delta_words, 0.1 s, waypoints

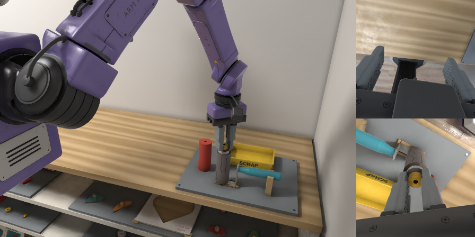R 128 404 706, 0 100 0, -96 0 -29, 21. L -211 157 1008, 0 100 0, 92 0 -40, 94. Base. Camera 537, 0 42 91, 100 1 0

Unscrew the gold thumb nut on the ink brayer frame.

R down 1 ccw 61 close 21 L right 0 B501500500
